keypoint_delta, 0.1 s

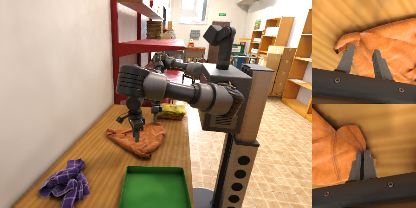R 18 587 1175, -2 99 -17, 12 17 98, 4. L -83 514 842, 2 100 8, -38 -7 92, 36. Base. Camera 1414, 2 36 93, 100 -4 0

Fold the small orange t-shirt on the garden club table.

R500500500500501505499500496 L482496521490501491507499500
